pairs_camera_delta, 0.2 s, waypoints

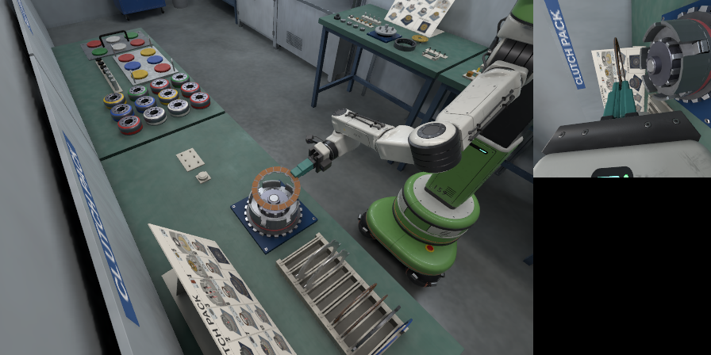R 94 -12 908, -81 55 -20, 11 48 87, 3. Base. Camera 1721, 1 -66 -75

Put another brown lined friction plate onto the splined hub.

position x=-5 y=+18 z=+37 rotation rx=-5.6 ry=+2.7 rz=-0.5 grip=-3 | base forward=+0 left=+0 turn_left=+0.0
